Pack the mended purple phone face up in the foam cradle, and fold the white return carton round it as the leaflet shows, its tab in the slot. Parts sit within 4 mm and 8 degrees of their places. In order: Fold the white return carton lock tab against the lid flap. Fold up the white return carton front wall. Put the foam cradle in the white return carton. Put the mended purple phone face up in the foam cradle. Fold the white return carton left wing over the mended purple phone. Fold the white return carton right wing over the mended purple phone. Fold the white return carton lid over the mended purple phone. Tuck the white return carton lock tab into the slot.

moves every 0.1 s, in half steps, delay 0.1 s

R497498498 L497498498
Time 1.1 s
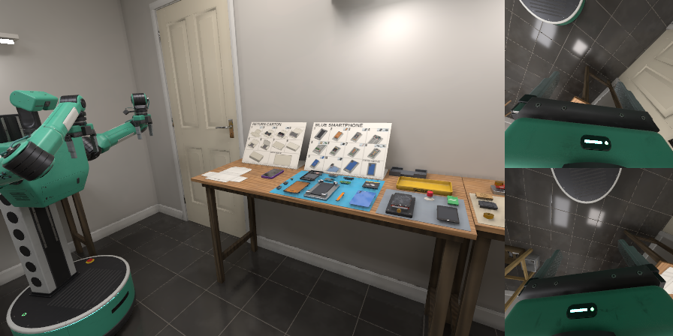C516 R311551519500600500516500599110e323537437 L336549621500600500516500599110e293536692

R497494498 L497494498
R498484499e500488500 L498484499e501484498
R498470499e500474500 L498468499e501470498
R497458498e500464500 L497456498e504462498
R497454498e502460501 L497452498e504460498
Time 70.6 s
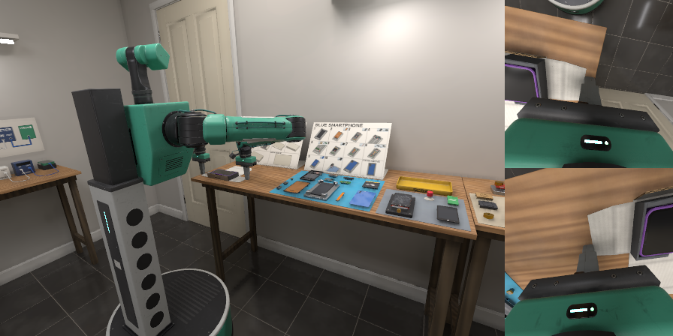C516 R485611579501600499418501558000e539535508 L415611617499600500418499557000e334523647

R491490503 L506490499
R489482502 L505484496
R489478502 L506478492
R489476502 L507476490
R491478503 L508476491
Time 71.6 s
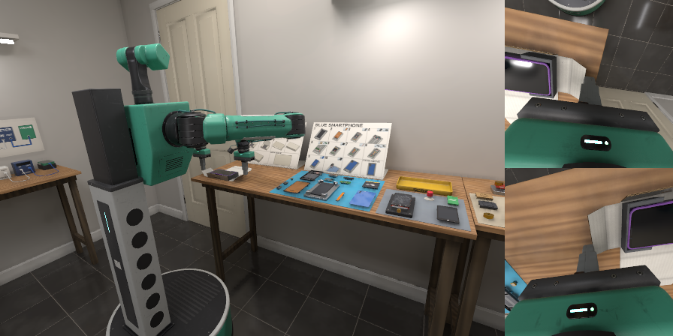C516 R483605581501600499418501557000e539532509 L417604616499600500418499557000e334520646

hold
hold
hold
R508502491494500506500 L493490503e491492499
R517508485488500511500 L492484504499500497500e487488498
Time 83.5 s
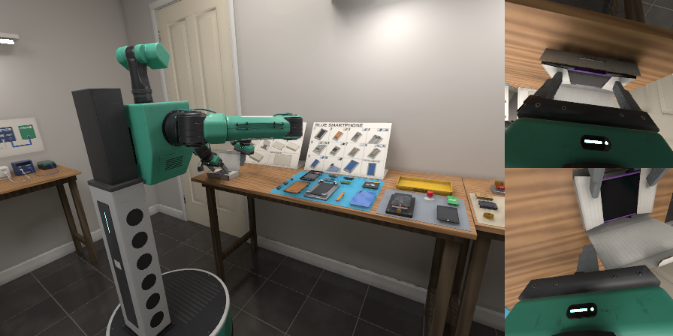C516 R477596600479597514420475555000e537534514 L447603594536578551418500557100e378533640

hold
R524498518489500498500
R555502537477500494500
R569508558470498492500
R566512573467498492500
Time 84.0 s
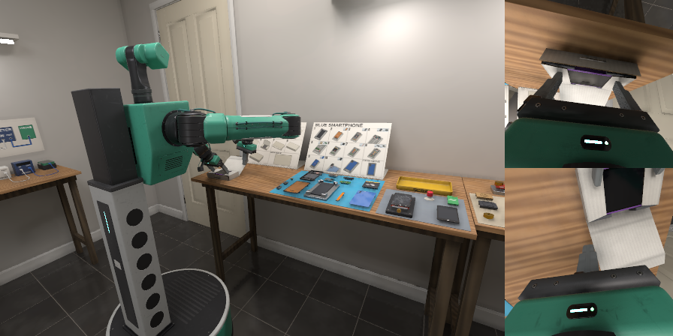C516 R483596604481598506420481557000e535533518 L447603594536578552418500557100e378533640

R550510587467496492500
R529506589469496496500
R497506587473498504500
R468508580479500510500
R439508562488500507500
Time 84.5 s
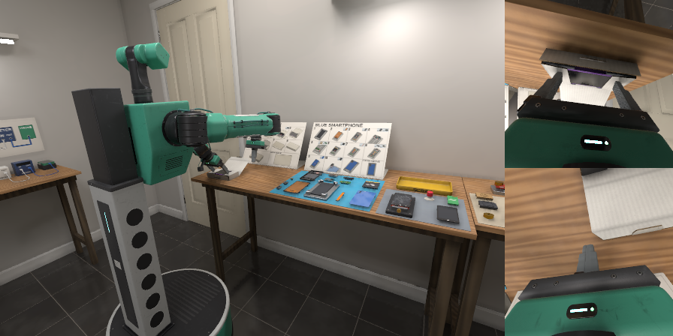C516 R492599628482595475418500557000e507535553 L447603594536578551418500557100e378533640

R419506545
R426506517
R442506493
R460488470
R467466456e542478473
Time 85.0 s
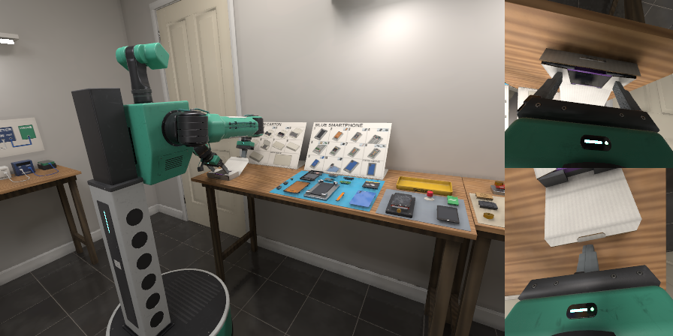C516 R476601635481594472418501557000e498536559 L447603594536578551418500557100e378533640

R464460447
R457468438
R453496437
R455524441
R463532451
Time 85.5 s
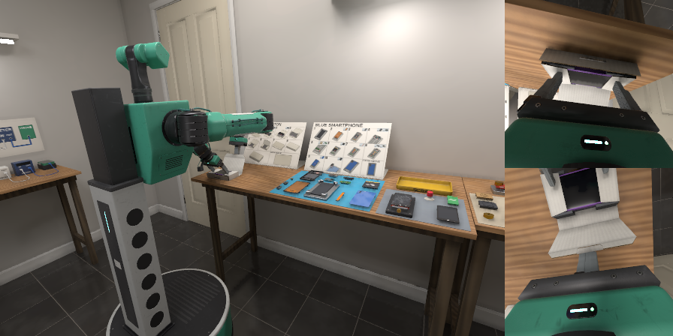C516 R466592622481594473418500558000e510531551 L446603594536578551418500557100e378533640

R473534458
R477512463
R477498466
R476492464
R476494464
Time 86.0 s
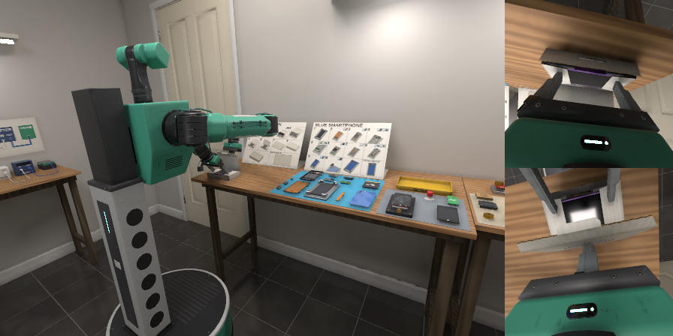C516 R458598611481594472418500557000e515534546 L446603594536578551418500557100e378533640

R479500467
R483504472
R488506482
R492506490e500498500
R496502495
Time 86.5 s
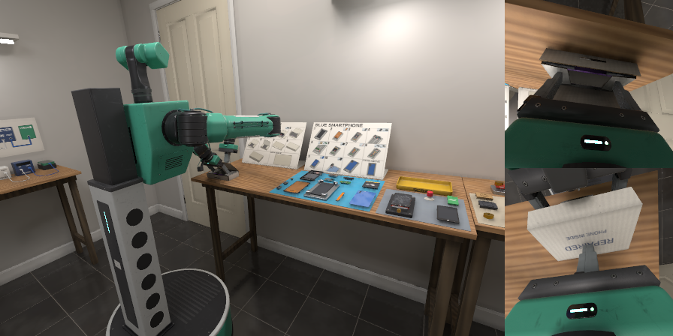C516 R453598604481594472418500557000e517535544 L446603594536578551418500557100e378533640

R498500496
hold
hold
L499504502
R498500499 L496492499499500502500
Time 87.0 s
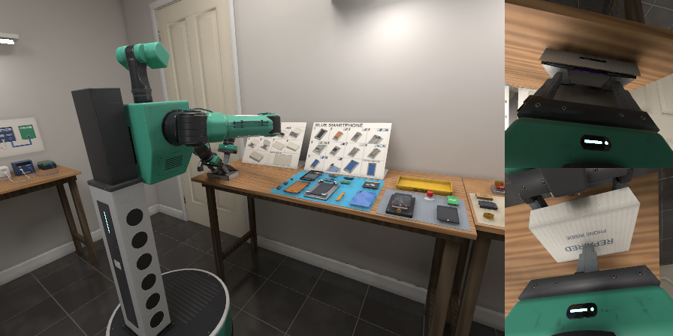C516 R452598603481594472418500557000e517534544 L446603594536578551418500557100e378533640

R497502498 L487486484
R495504497 L477484466497500501500
R494506494 L469486453491500506500e507504497
R494508494 L462488448483500510500e501502498
R496512492 L462492448478500514500e496504502
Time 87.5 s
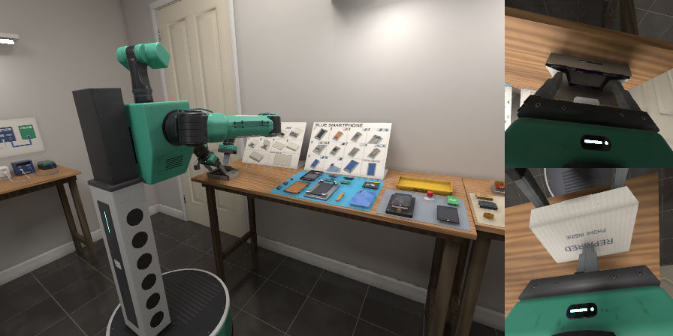C516 R452599603481594472418500557000e517534544 L442600588534581549418500557100e379533639

R496516492 L467496452476500518500e493508503
R497518493 L479498467476500518500e484508506
R499518494 L491502482476500515500e476506508
R498518496 L496508492478500514500
R499512497 L498504496482500512500
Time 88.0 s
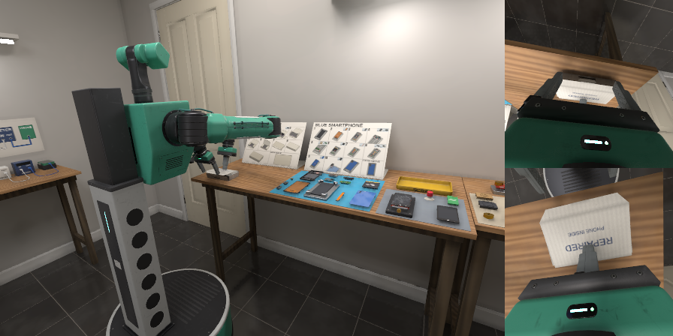C516 R451602601481594472418500557000e517537544 L435599578520594528418500557100e375535641

R497512493 L501502498488500507500
R495512489
R493512488 L502500504499500502500
R493512488 L504500508
R492512487 L505500511
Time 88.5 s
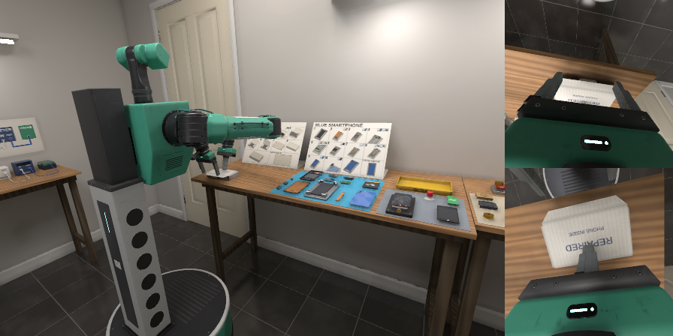C516 R450602601481594472418500557000e517537543 L435600578515597521418500557100e374535641

R492512487 L506500509
L504500505
R494512491
hold
hold
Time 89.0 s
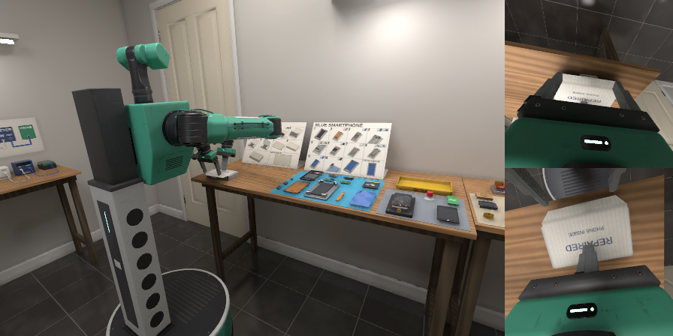C516 R450602600481594473418500557000e518537543 L437600580515597521418500557100e373535641

hold
hold
L498500499
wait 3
L500510500501498498500
L500522500501496498500
L500526500500496500500
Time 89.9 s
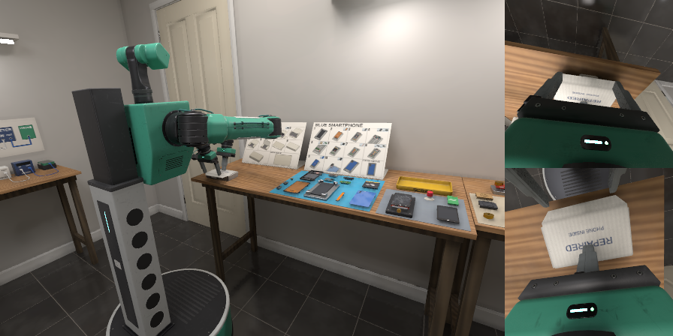C516 R450602600481594473418500557000e518537543 L437601580515597521418500557100e373536641

L502522501
L501522503
L501520503
R496512492 L500518500
L500516500e498504499
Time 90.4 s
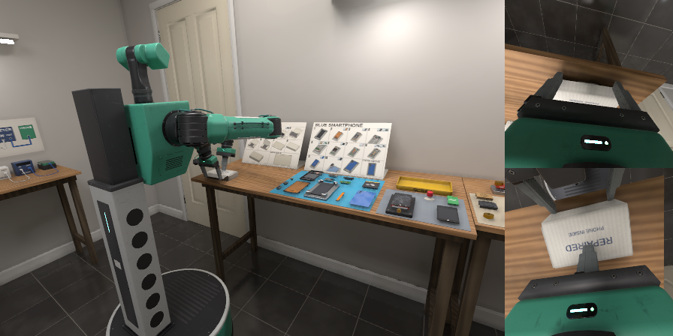C516 R450602600481594473418500557000e518537543 L437607581514596522417500555100e373540641

L500508500
hold
L501500503
hold
hold
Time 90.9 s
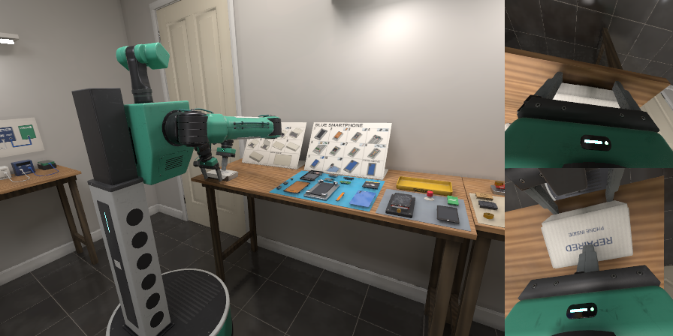C516 R450602600481594473418500557000e518537543 L437609581515597521417500555100e372540641

L500498500
hold
hold
L501498503
L503498507
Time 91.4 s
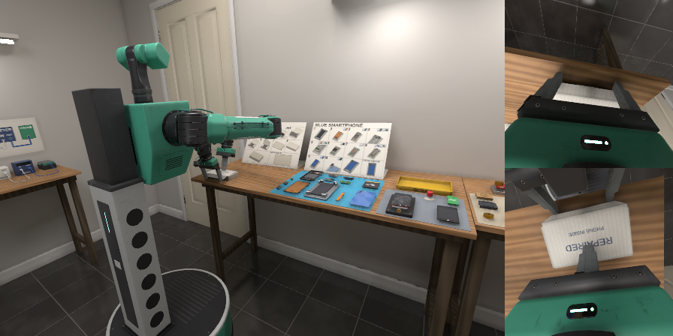C516 R450602600481594473418500557000e518537543 L437609581514597521417500555100e372541641

L504500512
L504498512
L505498511
L504500508
L506502506
